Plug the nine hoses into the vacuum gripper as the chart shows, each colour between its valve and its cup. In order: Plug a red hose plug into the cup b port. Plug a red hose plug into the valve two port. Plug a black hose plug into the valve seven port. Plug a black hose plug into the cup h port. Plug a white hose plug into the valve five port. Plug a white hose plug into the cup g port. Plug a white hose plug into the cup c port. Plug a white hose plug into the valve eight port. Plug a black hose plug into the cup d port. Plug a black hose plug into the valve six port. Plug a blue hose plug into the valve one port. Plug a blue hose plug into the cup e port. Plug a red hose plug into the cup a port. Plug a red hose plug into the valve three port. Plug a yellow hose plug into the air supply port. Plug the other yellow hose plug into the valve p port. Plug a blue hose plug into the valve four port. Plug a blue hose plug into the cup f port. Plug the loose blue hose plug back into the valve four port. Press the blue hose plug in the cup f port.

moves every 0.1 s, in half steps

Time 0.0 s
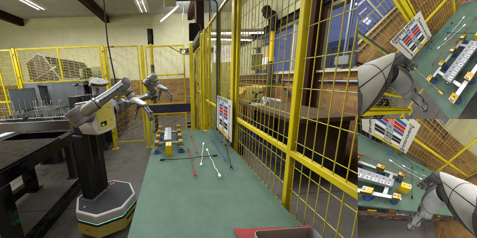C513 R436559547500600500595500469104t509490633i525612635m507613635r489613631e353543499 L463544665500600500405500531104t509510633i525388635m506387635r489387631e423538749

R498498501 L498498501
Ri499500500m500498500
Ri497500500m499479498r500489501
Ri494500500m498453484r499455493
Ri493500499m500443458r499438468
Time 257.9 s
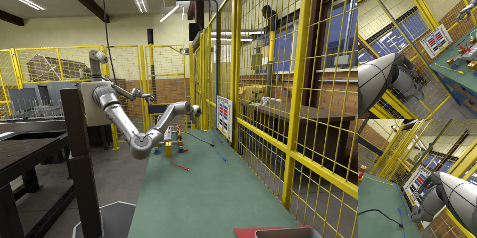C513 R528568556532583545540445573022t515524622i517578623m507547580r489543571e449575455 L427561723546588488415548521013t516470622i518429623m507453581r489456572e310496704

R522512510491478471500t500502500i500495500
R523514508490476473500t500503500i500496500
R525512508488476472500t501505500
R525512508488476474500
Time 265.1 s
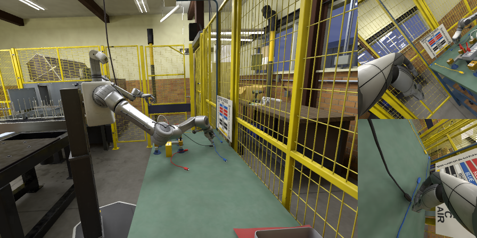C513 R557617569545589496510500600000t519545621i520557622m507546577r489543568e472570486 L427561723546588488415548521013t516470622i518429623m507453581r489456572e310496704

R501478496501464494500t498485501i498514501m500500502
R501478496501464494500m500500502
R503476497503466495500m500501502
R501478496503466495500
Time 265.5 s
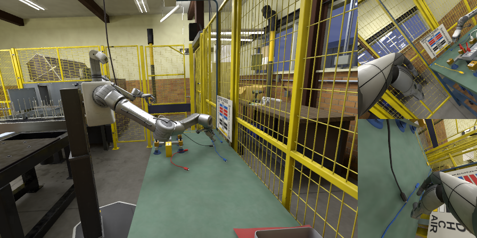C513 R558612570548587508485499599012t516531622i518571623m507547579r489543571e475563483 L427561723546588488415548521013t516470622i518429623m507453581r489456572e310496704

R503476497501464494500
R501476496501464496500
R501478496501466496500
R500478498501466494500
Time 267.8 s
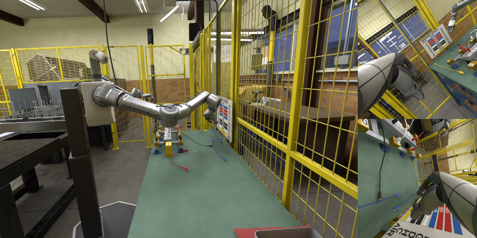C513 R559577570546583530445500583013t516530622i518571623m507547580r489543571e483544483 L427561723546588488415548521013t516470622i518429623m507453581r489456572e310496703

R499404496
R497412497
R496422499
R498450500
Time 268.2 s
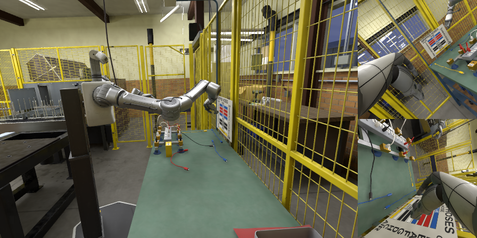C513 R558561570546583531444500583013t516530622i518571623m507547580r489543571e486536483 L427561723546588488415548521013t516470622i518429623m507453581r489456572e310496704

hold
hold
hold
hold
hold
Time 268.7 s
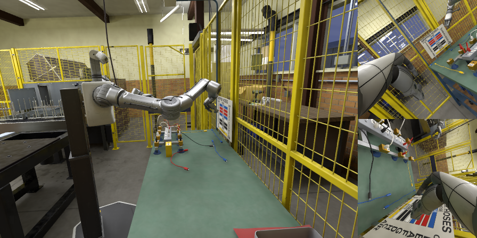C513 R559559570546584531444500583013t516530622i518571623m507547580r489543571e486534483 L427561723546588488415548521013t516470622i518429623m507453581r489456572e310496704

B497498505
B489492518
B477483535
B467475551
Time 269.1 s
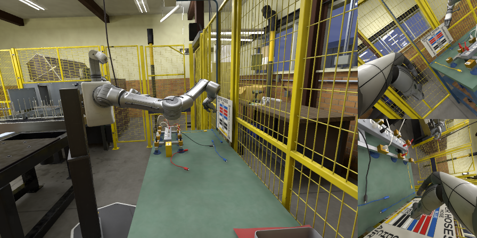C513 R556560577544584533440500580013t516530622i518571623m507547580r489543571e487534485 L417562723547588490414548516013t516470622i518429623m507453581r489456572e299496696

B462470560
B460469563
B463472558
B470477548
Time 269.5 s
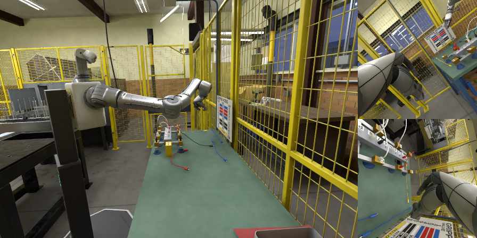C513 R539559591538583540427500569013t516530622i518571623m507547580r489543571e488535491 L376560711548588499412548502013t516470622i518429623m507453581r489456572e267496667

B481485531
R504504501500500500500
hold
R500500502
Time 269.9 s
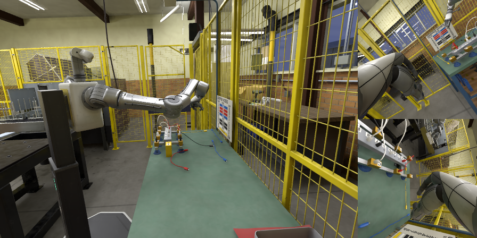C513 R535560597535583542424500564013t516530622i518571623m507547580r489543571e489535494 L366561708548588502412548497013t516470622i518429623m507453581r489456572e259497657

R496496499
hold
hold
hold
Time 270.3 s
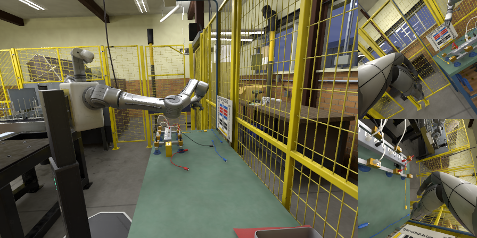C513 R534559597536583542424500564013t516530622i518571623m507547580r489543571e489535493 L366561708548588501412548497013t516470622i518429623m507453581r489456572e258496657

hold
hold
hold
hold
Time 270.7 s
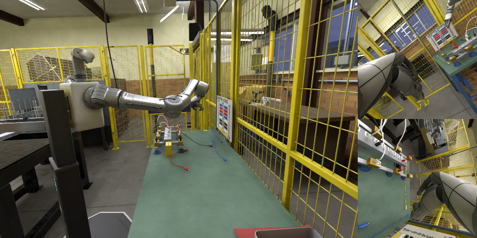C513 R535560597535583542424500564013t516530622i518571623m507547580r489543571e489535493 L366561708548588501412548497013t516470622i518429623m507453581r489456572e259496657

R500498494500502500500
R506502491496506499500
R518504486489516495500
R530504481484526492500
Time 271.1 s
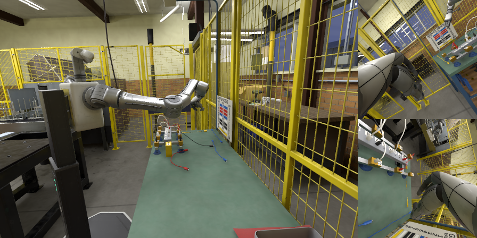C513 R536560596539584537427503568013t516530622i518571623m507547580r489543571e489534493 L366561708548588501412548497013t516470622i518429623m507453581r489456572e259496657

R538504473481536487500e506472493
R546502464480544482500e505466487
R552492458483550479500e504462483
R555486456488554474500e505456481
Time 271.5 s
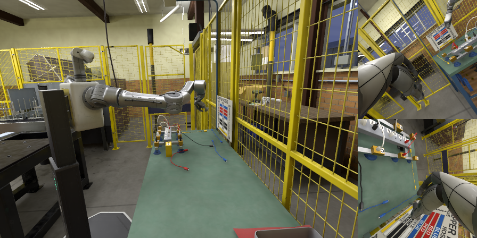C513 R547561589555583511452521585013t516530622i518571623m507547580r489543571e490527490 L366561708548588501412548497013t516470622i518429623m507453581r489456572e259496657

R553478456493554469500e502456476
R546474456500552467500e501458473
R537472460509546465500e500454469
R525474465517538465500e497454462
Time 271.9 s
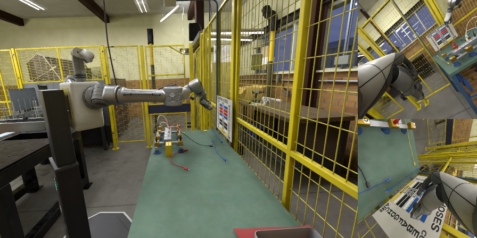C513 R557555580571569486492528596013t516530622i518571623m507547580r489543571e490517483 L366561708548588501412548497013t516470622i518429623m507453581r489456572e259496657

R510478468520528470500e494458466
R497486472523520475500e492460465
R488498476523512481500e491466463
R479508478522504487500e490476465
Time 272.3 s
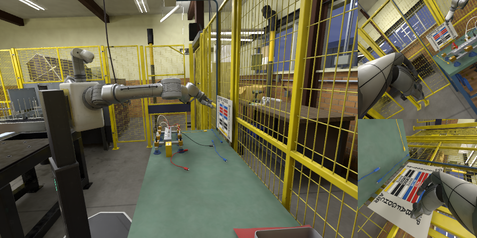C513 R558553574580557483512512599013t516530622i518571623m507547580r489543571e488509475 L366561708548588501412548497013t516470622i518429623m507453581r489456572e259497657

R474510481520500493500e491474471
R472520480517498498500e491476477
R474518481514498502500e492480482
R479516484510498502500e495492486
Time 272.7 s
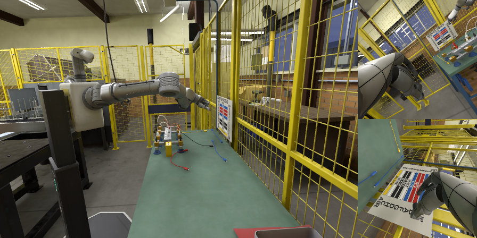C513 R553555571582556491511499599013t516530622i518571623m507547580r489543571e486504468 L366561708548588501412548497013t516470622i518429623m507453581r489456572e259496657

R486510490506498501500e498496493
R493506494
hold
hold
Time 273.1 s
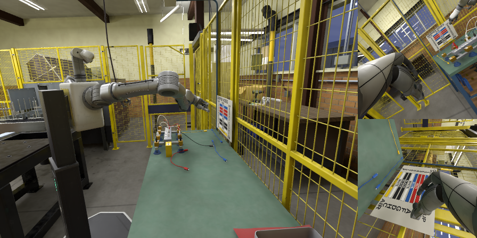C513 R551557570582557493511497599013t516530622i518571623m507547580r489543571e485503467 L366561708548588501412548497013t516470622i518429623m507453581r489456572e259496657

hold
R499524496
R499552496502500500500
R499578498
